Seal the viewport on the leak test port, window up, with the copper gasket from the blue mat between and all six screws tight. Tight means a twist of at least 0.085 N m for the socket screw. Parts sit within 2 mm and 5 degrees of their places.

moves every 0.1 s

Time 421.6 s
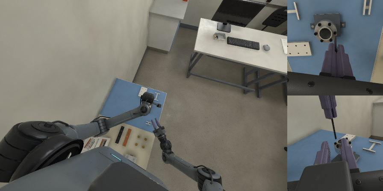C571 R519707270459500591591500541024e576641191 L506701297500600500456501410004e434649254

L501500501499448501500
L500500500499448501500e503498510
L500499500500447500500e500500503
L499500499500451500500e499500500
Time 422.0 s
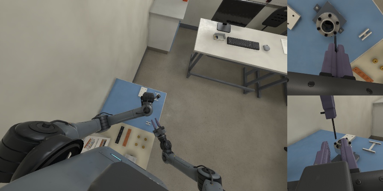C571 R519708270459500591591500541024e576641191 L506701297500600500534500406004e435648258

L500500500500470500500
L500500501500489500500
hold
hold
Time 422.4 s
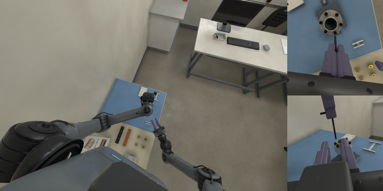C571 R519708270459500591591500541024e576641191 L506701298500600500559500419004e435648258

L500508499500502500500
L501514498500503500500
L501514499
L500512501501501500500
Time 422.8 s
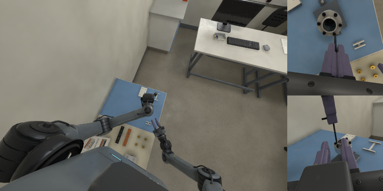C571 R519708270459500591591500541024e576641191 L506706297500600500556500417004e438649253

L499510501
L499508499
L500504500
hold
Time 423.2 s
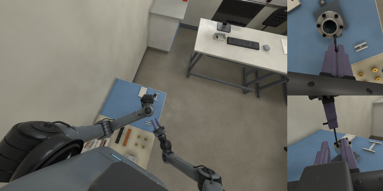C571 R519708270459500591591500541024e576641191 L506709297500600501556500417004e440649249

hold
L500500500500523500500
L500501500500546500500
L500501500500553500500
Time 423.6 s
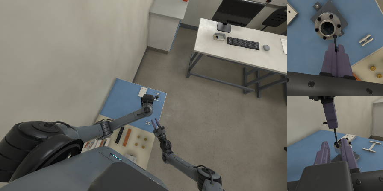C571 R519708270459500591591500541024e576641191 L506709297500600500525500403004e439650248

L500501500500553500500
L500501500500554500500
L500501500500554500500
L500500500500554500500
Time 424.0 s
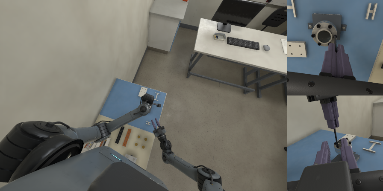C571 R519708270459500591591500541024e576641191 L506709297500600500446500416004e435650246

L499500500500554500500
L499500500500554500500
L499500500500553500500
L500500500500553500500
